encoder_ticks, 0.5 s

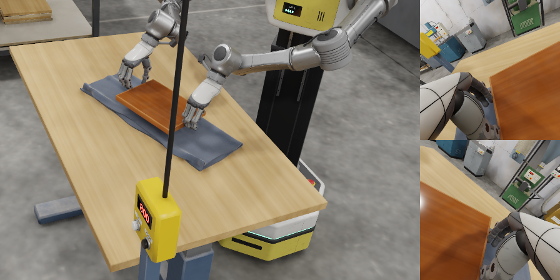R joints -18 51 -2 129 18 -75 62, 435 -499 70, 3 6 -100, 84 -54 -1, 45, tips 14 20 134, 24 81 136, 6 81 135, -11 82 131. L joints 84 4 -103 89 38 -66 112, 546 -245 68, -2 -7 -100, -97 24 1, 45, tips 14 -20 134, 25 -81 136, 6 -82 136, -11 -82 131. Torso joints 770. Camera 2057 149 1143, -79 -17 -59, -30 95 13
1847,2633,2020,3518,2257,1193,2758,45,14,20,134,24,81,136,6,81,135,-11,82,131,3000,2089,877,3064,2479,1300,3323,45,14,-20,134,25,-81,136,6,-82,136,-11,-82,131,770

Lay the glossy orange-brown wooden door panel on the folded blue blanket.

1826,2592,1996,3480,2212,1253,2749,45,14,18,135,29,77,136,6,81,135,-11,82,131,2957,2044,858,3009,2447,1324,3327,41,15,-23,133,29,-79,135,6,-82,135,-12,-82,131,770
